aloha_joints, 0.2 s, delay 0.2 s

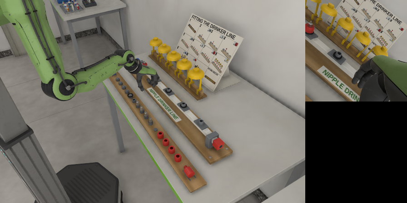R joints -8 12 98 -54 20, 442 -251 120, 0 0 -100, 97 -25 0, 43, tips 15 18 124, 24 76 125, 6 76 125, -10 40 66. Torso joints 937. Base. Camera -214 -915 786, 55 54 -63, 66 -75 -7
[-0.136, 0.210, 1.703, -0.951, 0.345, 0.45, 0.015, 0.018, 0.124, 0.024, 0.076, 0.125, 0.006, 0.076, 0.125, -0.010, 0.040, 0.066, 0.937, 0.000, 0.000, 0.000]

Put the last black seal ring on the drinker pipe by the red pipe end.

[-0.171, 0.021, 1.740, -0.929, 0.040, 0.45, 0.015, 0.018, 0.124, 0.024, 0.076, 0.125, 0.006, 0.076, 0.125, -0.010, 0.040, 0.065, 0.937, 0.000, 0.000, 0.000]
